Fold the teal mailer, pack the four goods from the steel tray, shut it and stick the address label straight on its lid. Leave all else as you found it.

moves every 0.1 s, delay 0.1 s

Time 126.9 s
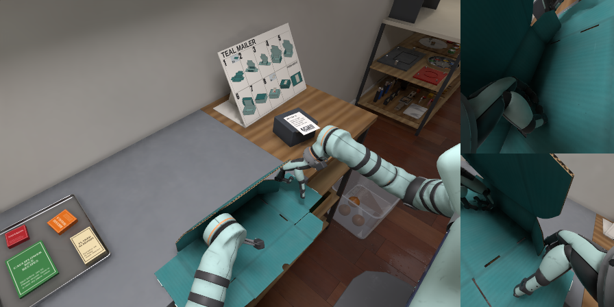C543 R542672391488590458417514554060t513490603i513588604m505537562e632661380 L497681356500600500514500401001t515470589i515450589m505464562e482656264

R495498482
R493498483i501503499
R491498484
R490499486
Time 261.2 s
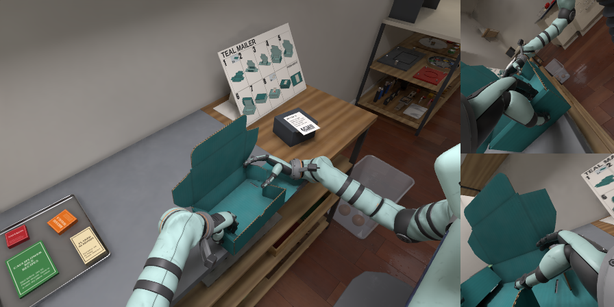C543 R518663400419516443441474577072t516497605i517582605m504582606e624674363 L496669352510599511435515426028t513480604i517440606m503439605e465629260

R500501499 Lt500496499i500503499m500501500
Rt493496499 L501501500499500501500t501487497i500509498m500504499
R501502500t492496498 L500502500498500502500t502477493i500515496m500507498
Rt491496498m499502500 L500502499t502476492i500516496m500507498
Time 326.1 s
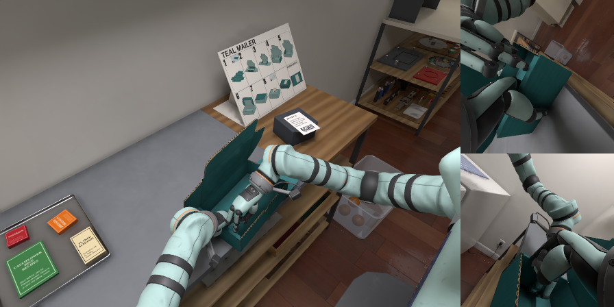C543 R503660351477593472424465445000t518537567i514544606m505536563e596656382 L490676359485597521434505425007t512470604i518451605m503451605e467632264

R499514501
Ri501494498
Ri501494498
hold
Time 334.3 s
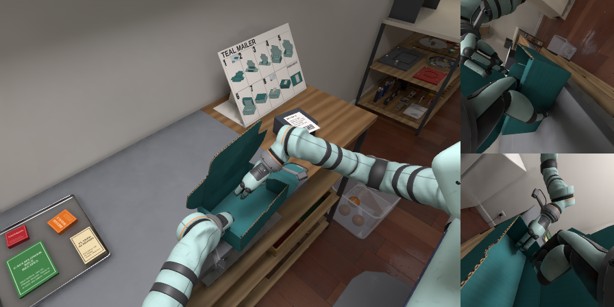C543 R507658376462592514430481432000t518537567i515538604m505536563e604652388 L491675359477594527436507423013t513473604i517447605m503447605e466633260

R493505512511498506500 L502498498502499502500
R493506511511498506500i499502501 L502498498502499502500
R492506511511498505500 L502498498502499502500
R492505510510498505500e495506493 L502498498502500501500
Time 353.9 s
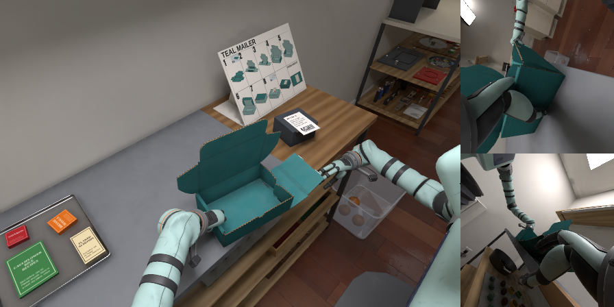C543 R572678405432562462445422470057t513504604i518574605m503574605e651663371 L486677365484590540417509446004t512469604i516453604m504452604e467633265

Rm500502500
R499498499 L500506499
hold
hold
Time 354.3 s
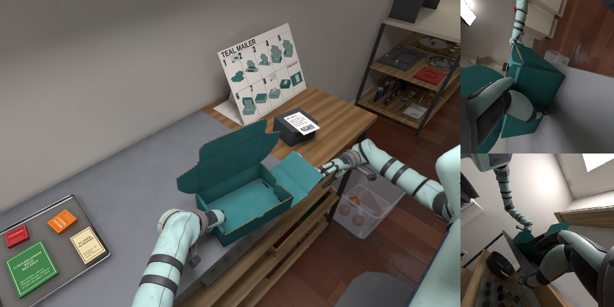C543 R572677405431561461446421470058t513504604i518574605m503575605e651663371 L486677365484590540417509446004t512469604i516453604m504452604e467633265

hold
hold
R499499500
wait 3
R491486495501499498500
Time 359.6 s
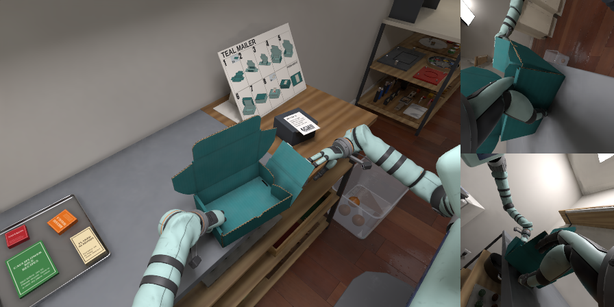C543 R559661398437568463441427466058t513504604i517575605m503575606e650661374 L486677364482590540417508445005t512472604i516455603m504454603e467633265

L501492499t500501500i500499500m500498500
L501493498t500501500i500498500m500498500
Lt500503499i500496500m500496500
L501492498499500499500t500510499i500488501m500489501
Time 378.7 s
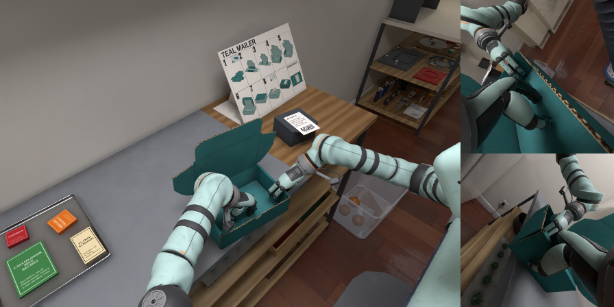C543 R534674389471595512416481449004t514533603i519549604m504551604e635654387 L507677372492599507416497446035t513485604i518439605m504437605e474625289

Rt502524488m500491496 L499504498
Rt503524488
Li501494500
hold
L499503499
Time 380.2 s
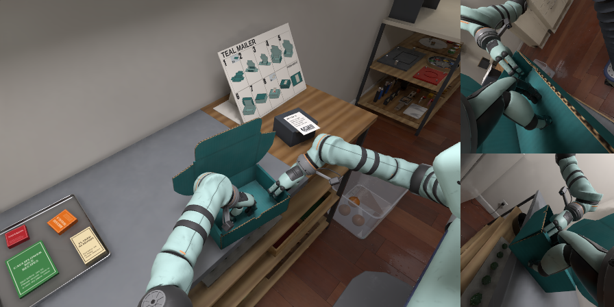C543 R534674389471595513416481448004t513533603i516549604m504550604e635654387 L507677372492599507416497446035t513485604i518437605m504437605e474625289

R500499499502500497500
R499500499502500497500 Li501491501
R499500499502501497500
R499501499502501496500
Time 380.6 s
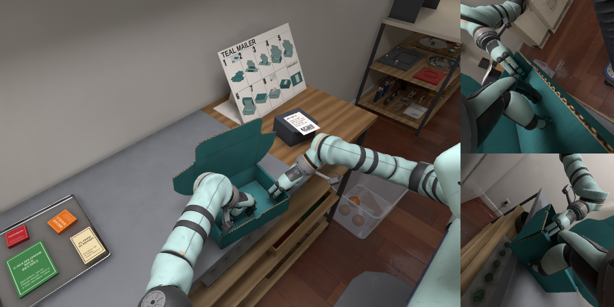C543 R534674389475596515416486448004t513533603i516548604m504550604e634653388 L507677372491599507416497446036t513485604i518437606m504437605e474625289

R499502499502500496500 Li501491500
R499503499502500497500
R500503499502500496500
R500504499502500496500e494501500
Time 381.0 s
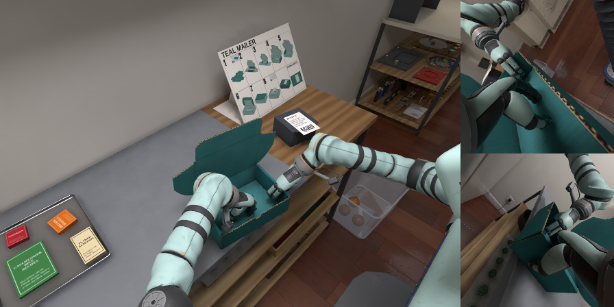C543 R534674389480596519415492448004t513533603i516548604m504550603e632651390 L507677372491599507416497446036t513485604i518437606m504437605e475625289

R500504499502500496500 Li501491500
R500505499502500496500
hold
hold
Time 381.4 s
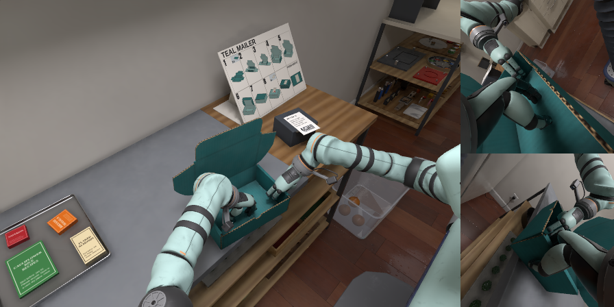C543 R534675389484596521415498448003t513533603i516548604m504549603e630651391 L507677372491599507416497446036t513485604i518436605m504437605e475625289

L501504499i501491501
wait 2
R501501499 L500494498500500502500
R501499499 L500484497501500503500
R501499499 L500475497i500501500
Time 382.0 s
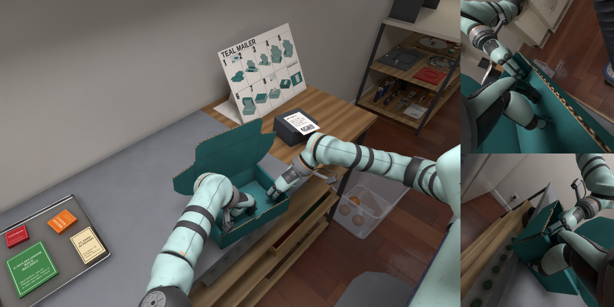C543 R534675389485596521415498448003t513533603i516548604m504550603e630650391 L507675372490599508416496446039t513485604i518429606m504437605e473623288

L500471495502500502500i499507499
L500470492503499502500i499507499
L499469490503498501500
L498469488503497501500i500502500
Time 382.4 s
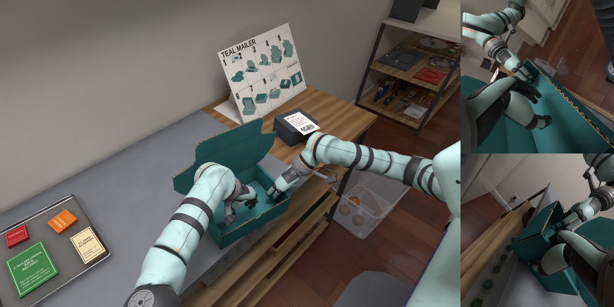C543 R535674389485597521415498448004t513533603i516549604m504550603e630650391 L506663370487598511417495445037t513485604i518435605m504437605e470616285

L496469488503497501500
R499499500 L494473488502496501500
R498499500 L491477487502496500500
R497500501 L487480484502495500500
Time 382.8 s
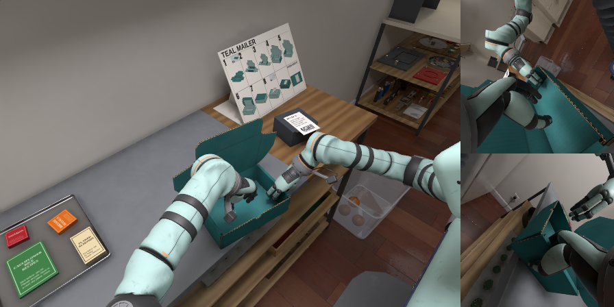C543 R534674389485597521415498448004t513533603i516549604m504550603e630650391 L504651365484598515420496440036t513485604i518436605m504437605e465609278

R495499502500499500500 L482483481501494500500
R493499503 L476484479501494500500
R492499503500499500500 L473486478501495500500
R491499504500498500500 L471488477501494499500
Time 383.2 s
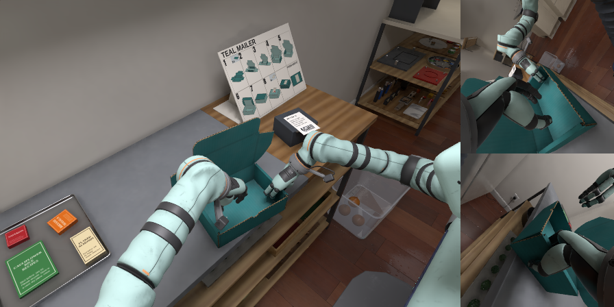C543 R532674390485597521415498447004t514533603i516549604m504549603e627650392 L495644357483597516426498433036t513485604i518436605m504437605e461605266

R491499506 L469489476501494500500
R490499507501498500500t503525487i501484493m500493497 L468489474500494500500
R488499507501498500500 L468489474500494500500
R488499507500498500500t502525487i499486493 L468491476501494500500
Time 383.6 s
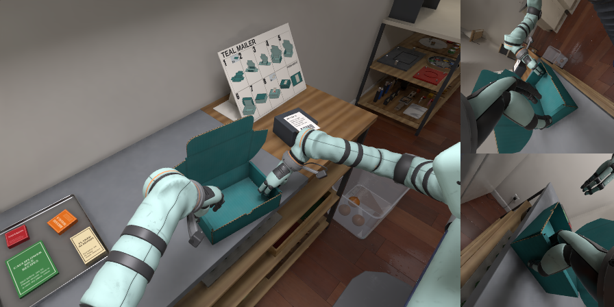C543 R527674393484597520417498444003t515533603i520548604m504549603e622649393 L482639346482597516432499427036t513485604i518436605m504437605e459602251

R488500507500498500500i495489495 L469492478501495500500
R487500508501498500500 L469492479500497500500e501492477
R486499508501498500500i498486494m500493497 L468492479500498500500
R485499509500498500500 L468492479500498500500
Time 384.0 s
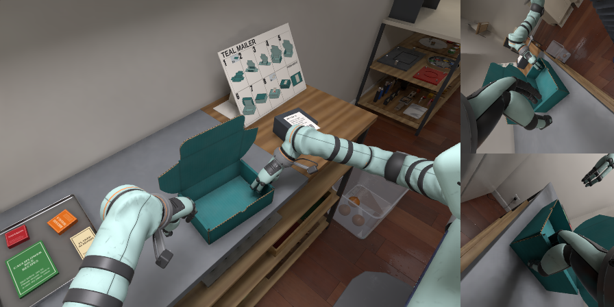C543 R521674396484597520419498441004t513533603i517549604m503550604e615648393 L467636336481597516437500423036t513485604i518436605m504437605e460599240

R485499509500498500500i500484493 L469492480499498500500
R486499508500497501500 L470491480499498501500
R487499508 L471492480500498501500
R487498509501498500500 L471492481500498500500
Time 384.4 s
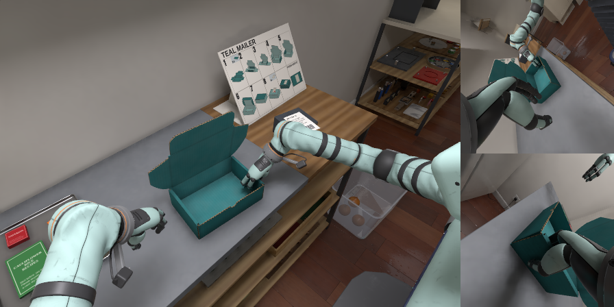C543 R515674400482597519422498438003t514533603i519549604m503550604e608646394 L453633327480597515439500421036t513485604i518436605m504437605e461598232

R487498509501498500500i498486494 L471493481500498500500
R487498507500498500500 L472494481500498500500
R489498507500498500500 L473494482499498501500
R490499506501498500500 L474494483499498501500
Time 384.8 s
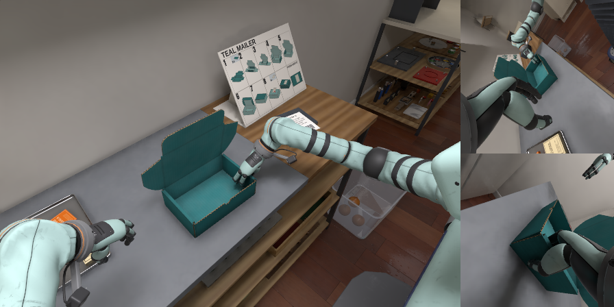C543 R508674404482597518424498435004t513533603i518549604m503550604e601644393 L440630318481597515441501419036t513485604i518436605m504437605e462597229

R491498506i499485493 L475495484500498500500
R492498505500499501500 L476495484500498500500
R492499504500498501500 L477495485500498501500
R494499503 L478496486500498501500
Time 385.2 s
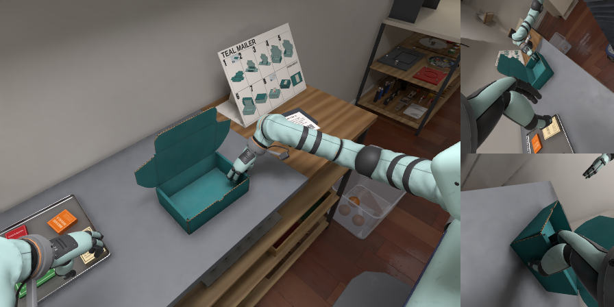C543 R504674406481597518425498433004t513533603i518549604m503550604e595642393 L429629311480597514443501418036t513485604i518436605m504437605e462597228

R496499503 L479497486
R498499502 L481497487
R499499501 L483497489499498501500
L490498493e499497505
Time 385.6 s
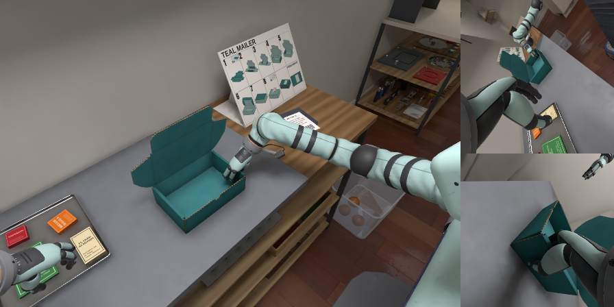C543 R502674408481597518426498433004t513533603i518549604m503550604e593641392 L419628305480597514445501417036t513485604i518436605m504437605e462597229

R501499500500499500500
L502498500500500500500
hold
hold
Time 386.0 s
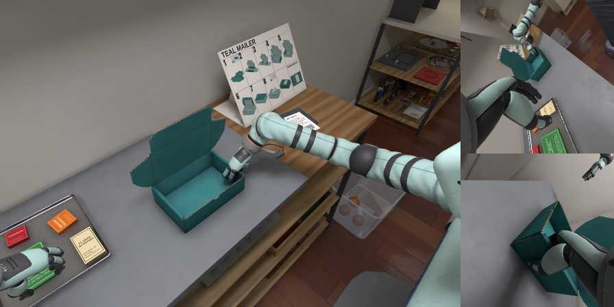C543 R501674408481597518427498432004t513533603i518549604m503550604e593641392 L417628304480597513446500416036t513485604i518436605m504437605e462596230

hold
hold
L502497500
L503497501
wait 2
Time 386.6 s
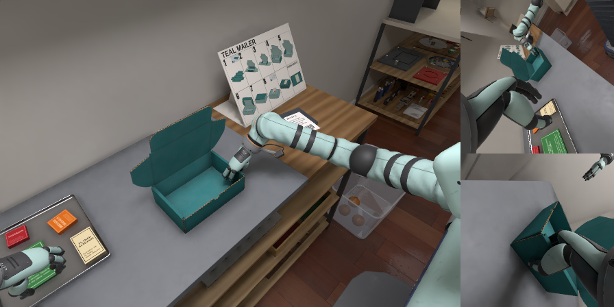C543 R501674408481597518427498432004t513533603i518549604m503550604e593641392 L418628304479597513446500416036t513485604i518436605m504437605e462596230

hold
R501498500t501514495i500491497m501496499
R500497499t500501500i500499500m500499500
R500497499t500499500i500501500m500501500
Rt500499500i499502500m500502500
Rt500499499m500502499
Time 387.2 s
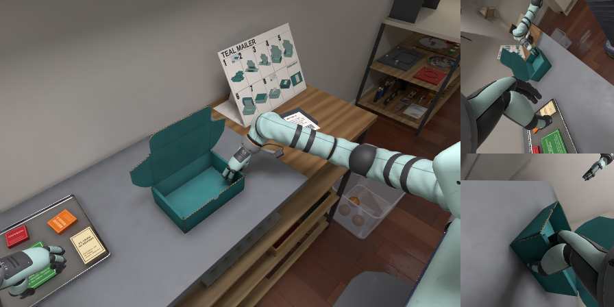C543 R501674408481597518426498432008t513531604i518551605m503551604e592640392 L418628304480597513446500416036t513485604i518436605m504437605e462596230

R502496500t500498500i500502500m500503500
R503489499t500490500i500509500m500508500
R504480497t500486501i500513500m500511501
R505474496i500510500m500508501
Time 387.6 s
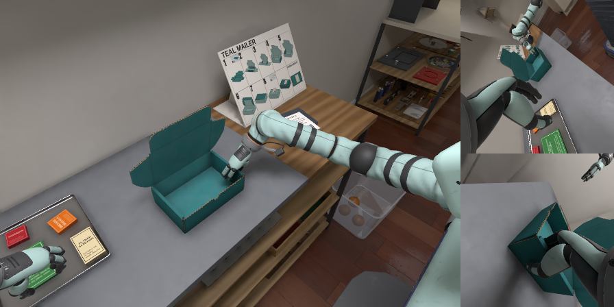C543 R502670407481597518426498432023t513523604i517559605m503559604e593639393 L418628304480597513446500416036t513485604i518436605m504437605e462596230

R506472496499500501500
R507470497e502494505
R507469496498500502500t499498500m501501500
R511471496498501502500
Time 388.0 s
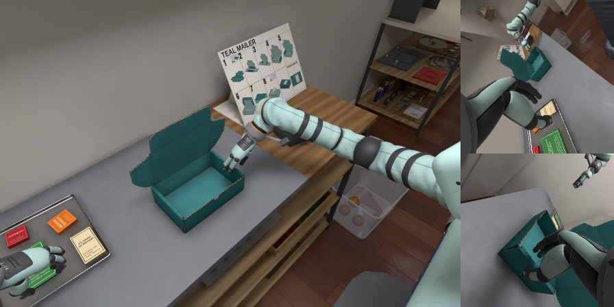C543 R504657405479596517426496432035t513516604i517564605m503563605e595636396 L418628304480597513446500416036t513485604i518436605m504437605e462596230

R516473496498501502500
R523475496498502502500
R529477497498502502500
R533480497498502502500
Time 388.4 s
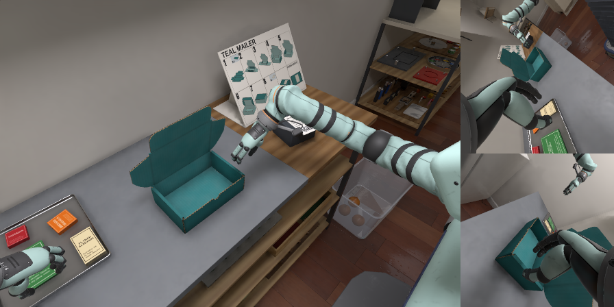C543 R513647404477596515425492435036t512515604i517564605m504564605e605633400 L418628304480597513446500416036t513485604i518436605m504437605e462596230

R535481497498502501500
R534484496498502501500
R532486495498502501500
R531487495498503501500
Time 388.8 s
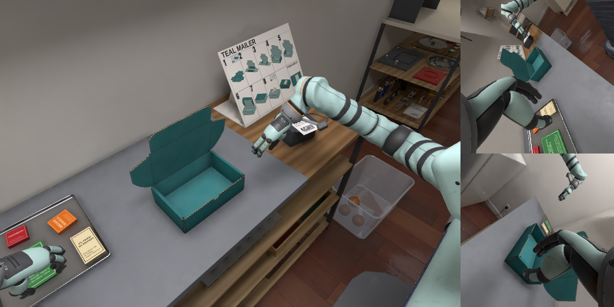C543 R527640402475596515423489438036t512515604i517564605m504564605e619631402 L418628304480597513446500416036t513485604i518436605m504437605e462596230

R532488494498503500500
R532489494499502500500
R531490494499502501500
R529491493498502501500
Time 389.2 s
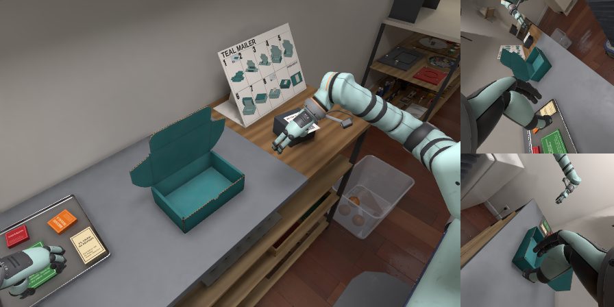C543 R540635400474596514420487441036t512515604i517564605m504564605e633629402 L418628304480597513446500416036t513485604i518436605m504437605e462596230

R527492493499502500500
R525493493499502500500e522497494
R522495493
R514497495
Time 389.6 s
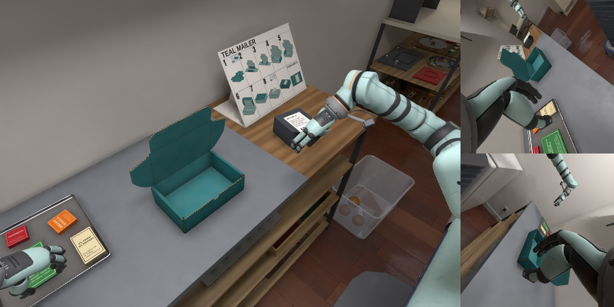C543 R551632397474595514419486443036t512515604i517564605m504564605e644627399 L418628304479597513446500416036t513485604i518436605m504437605e462596230

hold
hold
hold
R501499500
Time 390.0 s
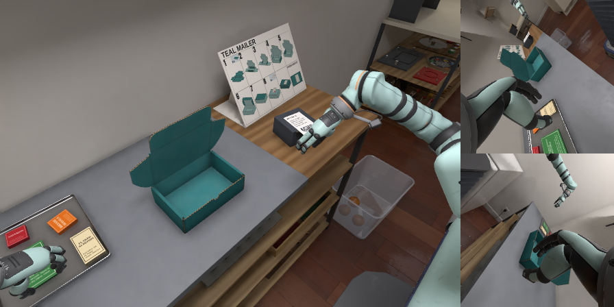C543 R552632396474596514419486443036t512515604i517564605m504564605e645626399 L418628304479597513446500416036t513485604i518436605m504437605e462596230

hold
R503499500
R503500501
R502500501
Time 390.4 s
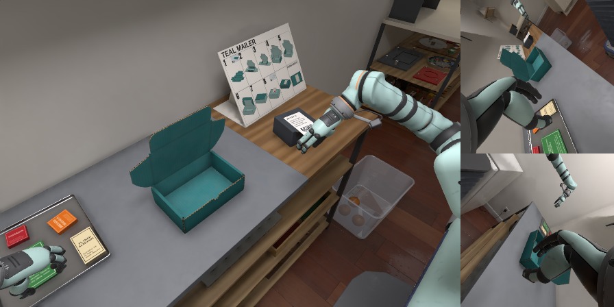C543 R552633397474596514419486443036t512515604i517564605m504564605e646627399 L418628304479597513446500416036t513485604i518436605m504437605e462596230

hold
hold
B501500500
B508500500
B521500500
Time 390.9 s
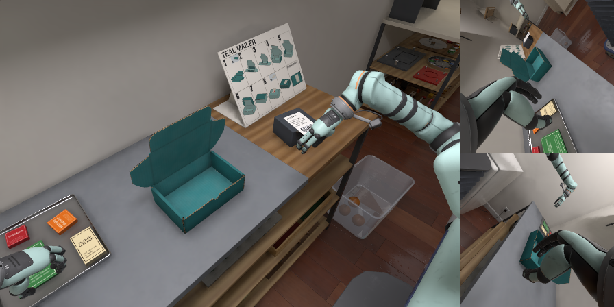C543 R552633397474596514419486443036t512515604i517564605m504564605e645627400 L418627304479597513446500416036t513485604i518436605m504437605e461596231

L498501503500500500500 B534500500
B544500500
L496502504 B551500500
B552500500
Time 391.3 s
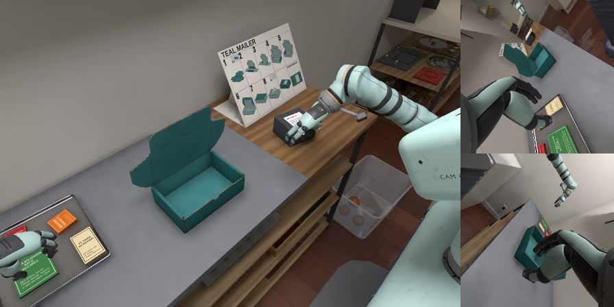C543 R541633409474596514419486443036t512515604i517564605m504564605e631627413 L406628316479597514446500416036t513485604i518436605m504437605e448597244

B547500501
B538500501
B526500500
B512500500
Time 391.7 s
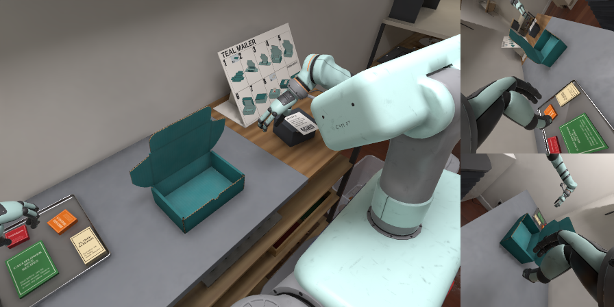C543 R527633423475596513419486443036t512515604i517564605m504564605e620626425 L392628330480597513446500416036t513485604i518436605m504437605e437596254

hold
hold
hold
hold
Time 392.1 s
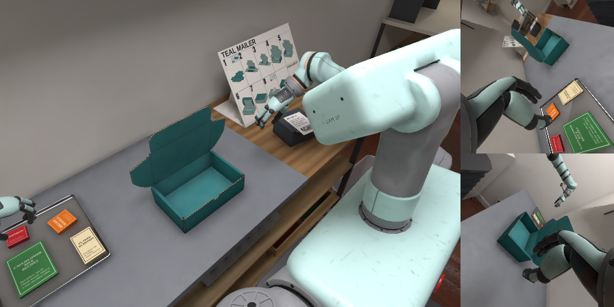C543 R527632422474596514419486443036t512515604i517564605m504564605e620627425 L392627329479597514446500416036t513485604i518436605m504437605e436596255

hold
hold
hold
hold
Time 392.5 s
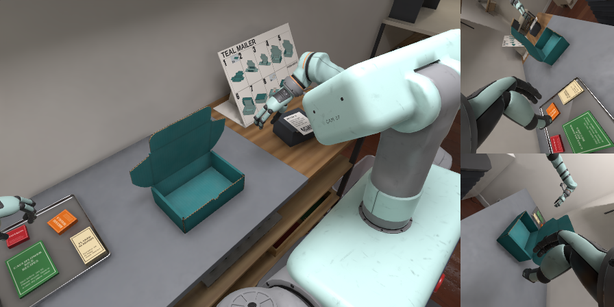C543 R526633424474596514419486443036t512515604i517564605m504564605e619627425 L391628331479597513446500416036t513485604i518436605m504437605e436596256

Lt500501500i500498500m500499500
Lt500510501i500487499m500492500
Lt500527498i500474496m499481499
Lt500538490i500461487m500467493
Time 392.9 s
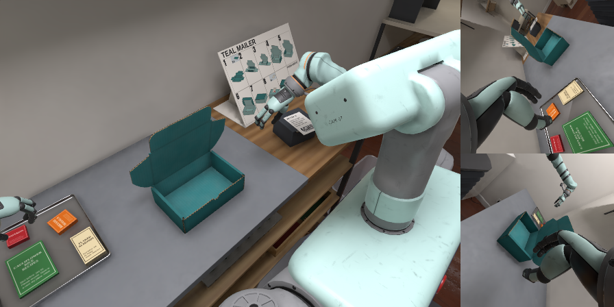C543 R526633423474596514419486443036t512515604i517564605m504564605e619627425 L392628330479597513446500416047t513490605i518429605m504433605e436596256

Lt499534486i500470488m500463487
Lt500522486i500479488m500474489
Lm500486492
Lm500493496
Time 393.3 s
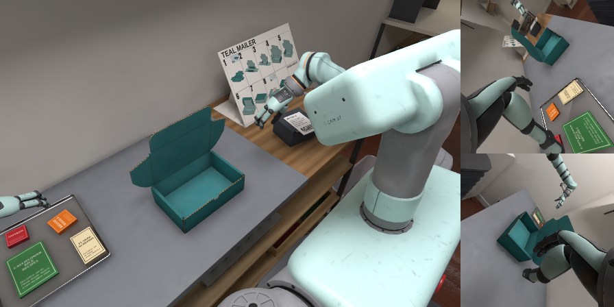C543 R526633423474596514419486443036t512515604i517564605m504564605e619627425 L392628330479597513446500416081t512529592i518393592m504395594e436596256

Lt500502498
L501500500
R501498499e498501502 L501503500m500499499e498510504
R501497499e498502504 L501506500e497518504
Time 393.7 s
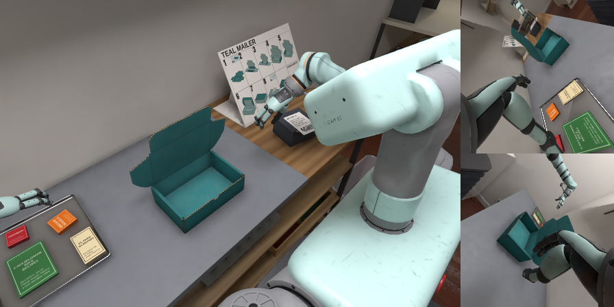C543 R526633423474596514419486443036t512515604i517564605m504564605e619627425 L392628330479597513446500416081t512531589i518390590m503390591e436598256

Re497503506 L500510500e496521504
Re497504507 L500513500e496523503
Re497505507 L501515499e496525502
Re496505508 L501517499e496526502
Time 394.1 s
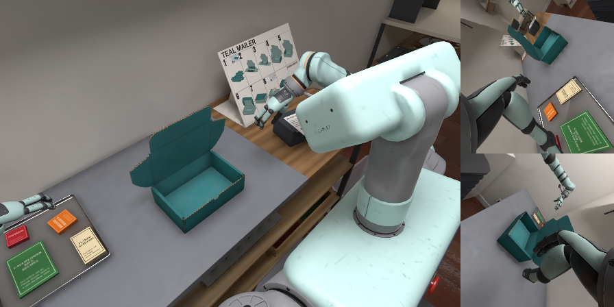C543 R526633423474596514419486443036t512515604i517564605m504564605e619628428 L391634331479597513446500416081t512531589i518390590m503389591e435608256

Re496506508 L501518499500500500500e495526502
Re496507508 L501518499e495527502
Re496506508 L501517499e495525502
Re495506508 L501516499e495524502
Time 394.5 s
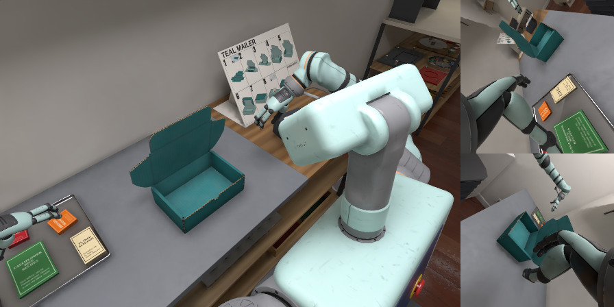C543 R526632423474596514419486443036t512515604i517564605m504564605e617631431 L391643331479597513446500416081t512531589i518390590m503389591e433619256

Re495506507 L502514499e496522502
R501499500e496506506 L502511499e496520502
Re497505504 L502507499e497516502
R502500499e497505503 L502505498e497512503
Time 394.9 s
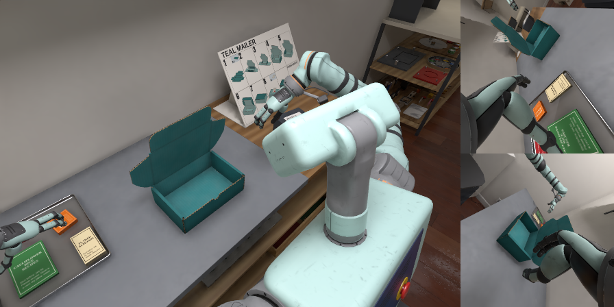C543 R526633423474596514419486443036t512515604i517564605m504564605e616633433 L392649331479597513446500416081t512531589i518390590m503389591e432627255

hold
hold
R501499500
hold
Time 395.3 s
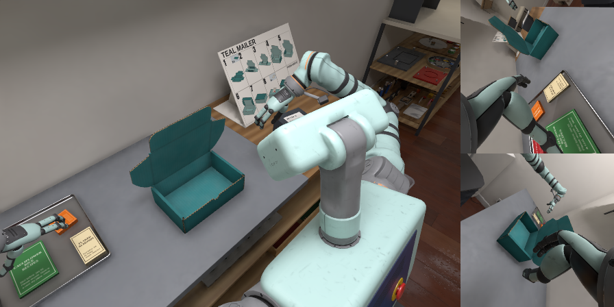C543 R526632423474596514419486443036t512515604i517564605m504564605e616633434 L392650330479597513446500416081t512531589i518390590m503389591e432628255

hold
hold
L493503501500502499500t500495505i500505505m500506505
L486507503500504499500t500490509i500511509m500511509
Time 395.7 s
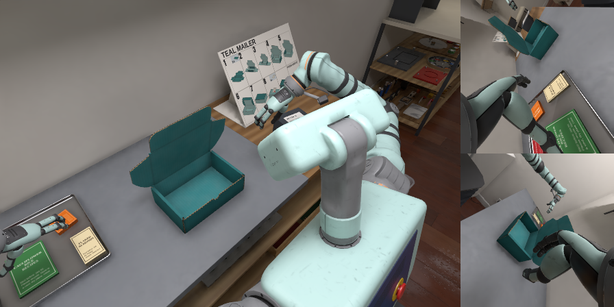C543 R526633423474596514419486443036t512515604i517564605m504564605e616633434 L391650330480597513446500416081t512531589i518390590m503389591e431629257

L483511505499505498500t500489509i500512509m500512509
L482514504498506498500t500491506i500506505m500505504
L483516503499506499500t500497502i500501501m500501500
L484518503499506499500t500503497i500503501m500501500
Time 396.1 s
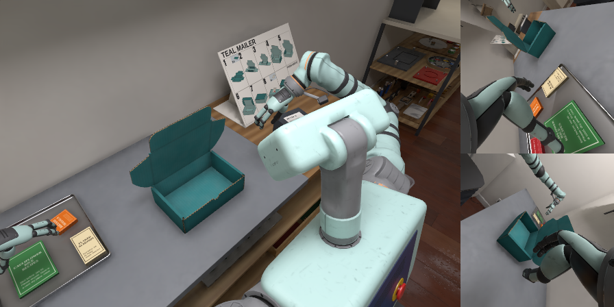C543 R526633423474596514419486443036t512515604i517564605m504564605e616633434 L383656332484598514439501421081t512520598i518401599m504400600e428632268

L486519502499506498500t500505496i500502501m500502501
L488520502498506498500t501500500m500502502
L490520502498505499500t500497502m500499500
L492520503499504500500t500494503i500504502m500501500
